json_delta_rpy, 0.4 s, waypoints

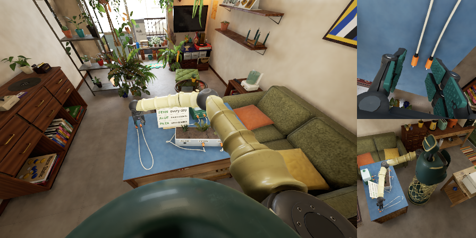R 833 172 89, 22 10 -97, -16 98 7, 46. Base. Head -11 48. Camera 128 -16 853, 66 -13 -74, -20 -98 0

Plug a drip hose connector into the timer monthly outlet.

{"arm": {"position": {"x": 4.3, "y": 5.2, "z": -14.3}, "rotation": {"roll": 0.1, "pitch": 0.2, "yaw": 0.3}}, "head": {"pan": -0.1, "tilt": 0.0}}
